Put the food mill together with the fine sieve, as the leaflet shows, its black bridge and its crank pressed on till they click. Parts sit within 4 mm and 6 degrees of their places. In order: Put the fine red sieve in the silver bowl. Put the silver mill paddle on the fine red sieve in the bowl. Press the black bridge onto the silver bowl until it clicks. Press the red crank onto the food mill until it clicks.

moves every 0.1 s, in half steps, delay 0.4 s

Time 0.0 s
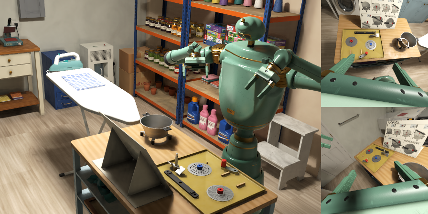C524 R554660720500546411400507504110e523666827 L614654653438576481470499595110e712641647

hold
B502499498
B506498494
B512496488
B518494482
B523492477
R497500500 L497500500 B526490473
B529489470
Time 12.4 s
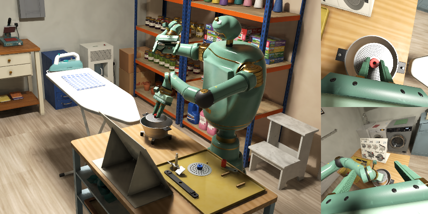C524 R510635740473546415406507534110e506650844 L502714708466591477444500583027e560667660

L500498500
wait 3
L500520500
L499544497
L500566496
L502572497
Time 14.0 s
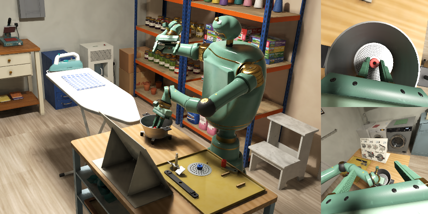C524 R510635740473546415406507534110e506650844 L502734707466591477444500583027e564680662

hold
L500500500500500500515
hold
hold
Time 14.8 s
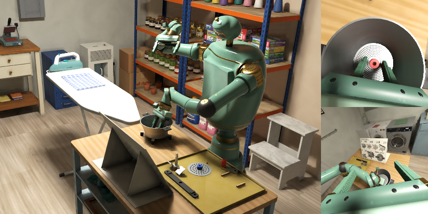C524 R510635740473546415406507534110e506650844 L502736707467591477443500582042e564681662

L507406485496498507500
L508392479494496506500
L508386477494496506500e495434478
L508390472494496506500
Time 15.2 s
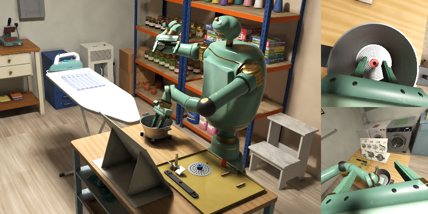C524 R510635740473546415406507534110e506650844 L503726706465590476444500583042e563677660

L512392467493498507500
L513394461493498507500
L513396456494496506500
L516398449496496507500
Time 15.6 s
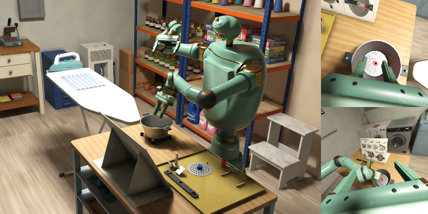C524 R510635740473546415406507534110e506650844 L504706701461588472442500581042e563663655

L520398439495496508500
L525406428493496507500
L527414420494496506500e555462454
L530430412494498506500
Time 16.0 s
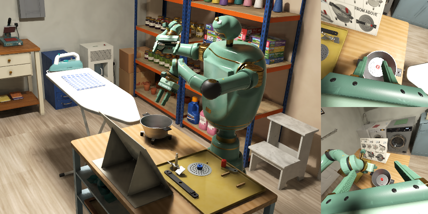C524 R510635740473546415406507534110e506650844 L508682691456584467440500580042e567647648

L532448402493498507500
L536472395493496507500
L534500394494496506500
L532526402494496506500
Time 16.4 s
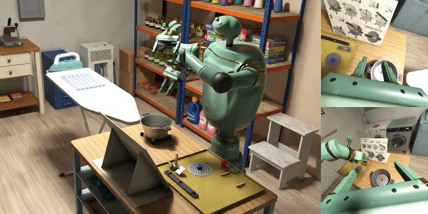C524 R510635740473546415406507533110e506650844 L513667677453581464439500579042e578639639

L532550409493496507500
L531568418495496508500
L527578427495498508500
L524586437493498507500
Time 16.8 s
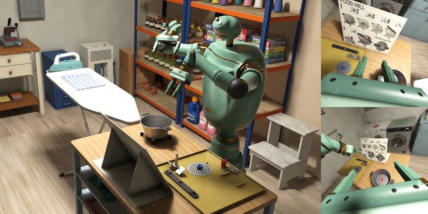C524 R510635740473546415406507533110e506650844 L520666656450577459437501578042e595645629

L519594444493498507500
L516600449495496508500
L517602454495496508500
L516602460495498508500
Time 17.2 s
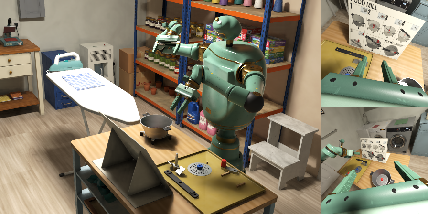C524 R510635740473546415406507534110e506650844 L526684639447571455436500577042e612657624

L513598465496498507500
L510584473496498507500
L508560484
L505536492498500503500
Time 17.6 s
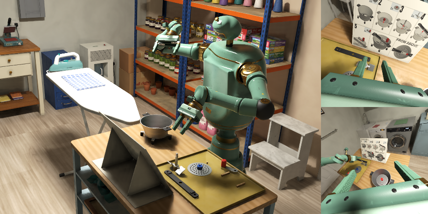C524 R510635740473546415406507534110e506650844 L529703630444567451434500575042e624664624

L504516498
L502504501
hold
hold
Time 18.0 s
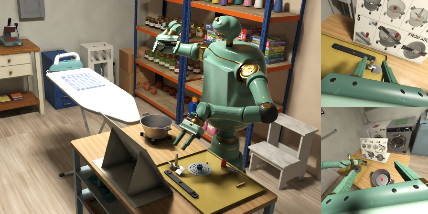C524 R510635740473546415406507534110e506650844 L530717626442564449434500575042e627668625

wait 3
L499498502
hold
L500498500
hold
hold
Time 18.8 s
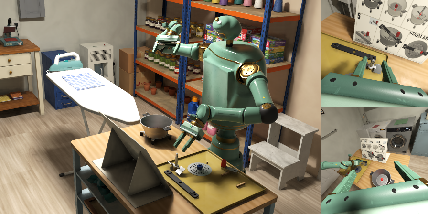C524 R510635740473546415406507534110e506650844 L530717626442564449434500575042e627668625

L496516495500502500505
L492534490500504500500
L487546487500504500500
L485548486500504500497
L488540490
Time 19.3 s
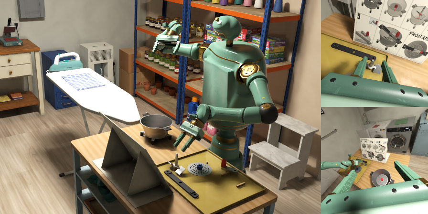C524 R510635740473546415406507534110e506650844 L530718626442564449434500575046e626668625

L492528490
L496514495
hold
hold
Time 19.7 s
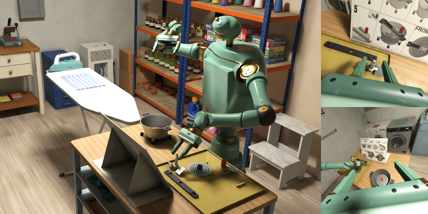C524 R510635740473546415406507534110e506650844 L527727623441564451436500577044e624672626

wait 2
L500500500500500500460
L500500500500500500460
L500500500500500500470
hold
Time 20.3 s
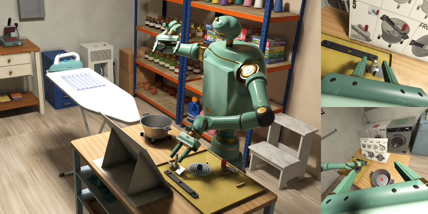C524 R510635740473546415406507534110e506650844 L526729622441564451436500577044e624673626

L502488501
L502472501
L499452502
L500442504
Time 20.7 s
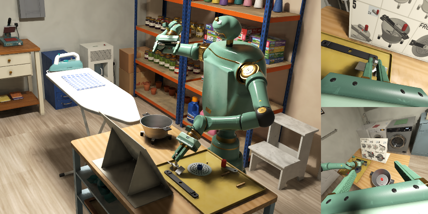C524 R510635740473546415406507534110e506650844 L526729622441564451436500577012e624673626

L501442503
L500452500
L500468500
hold
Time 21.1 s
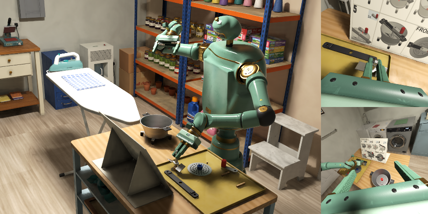C524 R510635740473546415406507534110e506650844 L526723623441564451436500577012e625670625

hold
L501498498
hold
L499486509
